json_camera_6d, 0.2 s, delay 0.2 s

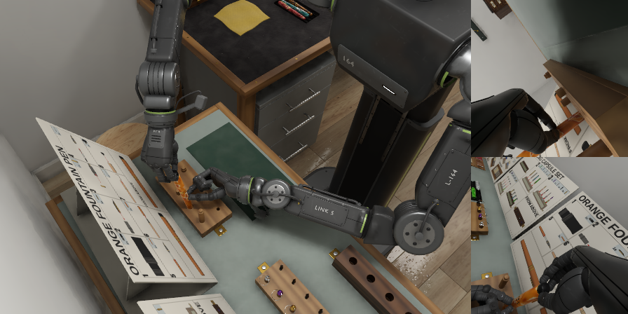R -132 33 894, 14 59 80, -24 80 -55, 8, tips 11 29 104, 20 49 105, 6 49 106, -8 34 49, -17 33 44. L -103 89 977, -91 41 -12, 41 75 -53, 0, tips 13 -36 103, 14 -48 105, 5 -37 58, -8 -34 52, -18 -34 47. Base. Camera 917, 0 -58 -81
{"right": {"position": [-0.132, 0.033, 0.894], "rotation": [0.961, 0.112, -0.252, -0.237, 0.803, -0.547], "gripper": 0.008, "thumb": [0.011, 0.029, 0.104], "index": [0.020, 0.049, 0.105], "middle": [0.006, 0.049, 0.106], "ring": [-0.008, 0.034, 0.049], "little": [-0.017, 0.033, 0.044]}, "left": {"position": [-0.103, 0.089, 0.977], "rotation": [0.127, 0.526, 0.841, 0.405, 0.747, -0.528], "gripper": 0.000, "thumb": [0.013, -0.036, 0.103], "index": [0.014, -0.048, 0.105], "middle": [0.005, -0.037, 0.058], "ring": [-0.008, -0.034, 0.052], "little": [-0.018, -0.034, 0.047]}, "base": [0.000, 0.000, 0.000]}

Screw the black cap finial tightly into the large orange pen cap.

{"right": {"position": [-0.132, 0.033, 0.893], "rotation": [0.938, 0.177, -0.297, -0.315, 0.793, -0.521], "gripper": 0.000, "thumb": [0.018, 0.048, 0.097], "index": [0.018, 0.040, 0.101], "middle": [0.004, 0.037, 0.100], "ring": [-0.009, 0.034, 0.048], "little": [-0.018, 0.034, 0.043]}, "left": {"position": [-0.106, 0.092, 0.976], "rotation": [0.128, 0.526, 0.841, 0.410, 0.744, -0.527], "gripper": 0.000, "thumb": [0.014, -0.039, 0.102], "index": [0.014, -0.041, 0.103], "middle": [0.005, -0.037, 0.058], "ring": [-0.008, -0.034, 0.052], "little": [-0.018, -0.034, 0.047]}, "base": [0.000, 0.000, 0.000]}
